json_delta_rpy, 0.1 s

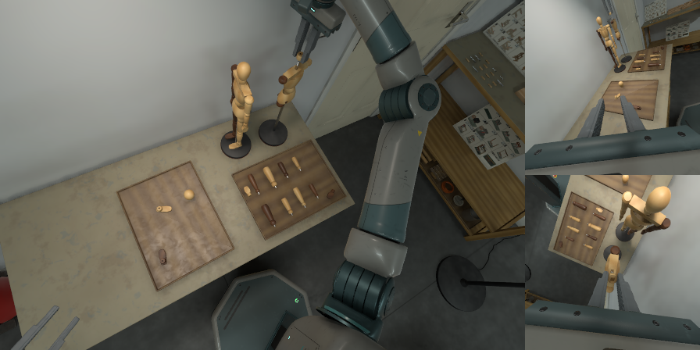R 503 -708 461, 0 0 -100, 97 -24 0, 20. L 593 158 325, 14 -88 -45, -96 -1 -28, 38. Base. Camera 352 -104 1028, 7 -37 -93, -84 -53 14

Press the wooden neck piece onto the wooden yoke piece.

{"right": {"position": {"x": -0.4, "y": 0.1, "z": -2.4}, "grip": 0.00}}
